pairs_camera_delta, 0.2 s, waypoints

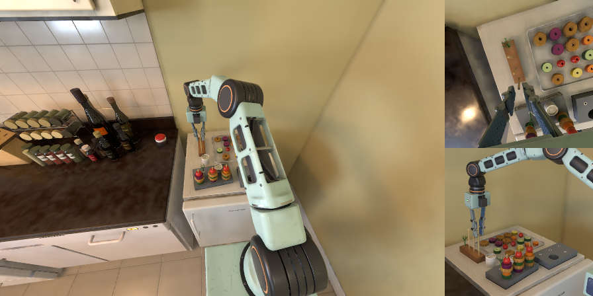R -130 -65 853, -1 69 72, 99 -8 9, 22. Base. Camera 718, 0 -70 -72

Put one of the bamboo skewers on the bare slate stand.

position x=+0 y=+12 z=+12 | base forward=+0 left=+0 turn_left=+0.0
